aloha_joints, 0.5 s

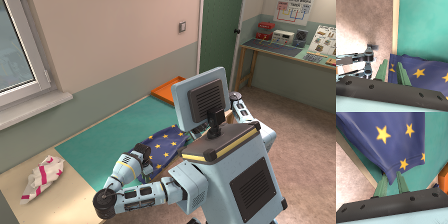R joints 131 36 -99 134 -121 89 12, 469 -123 39, 54 -2 -84, 84 -4 54, 25. L joints 125 73 -86 140 96 -94 -25, 348 295 39, -4 1 -100, 100 -4 -4, 25. Torso joints 289. Base. Camera -402 683 1091, 65 -48 -58, -61 -80 -2
[2.187, 1.281, -1.497, 2.444, 1.670, -1.647, -0.443, 0.23, 2.285, 0.636, -1.720, 2.344, -2.119, 1.553, 0.212, 0.23, 0.289, 0.000, 0.000, 0.000]

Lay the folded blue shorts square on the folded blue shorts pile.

[2.230, 1.273, -1.451, 2.431, 1.745, -1.695, -0.440, 0.35, 2.326, 0.640, -1.653, 2.331, -1.962, 1.571, 0.172, 0.36, 0.289, 0.000, 0.000, 0.000]
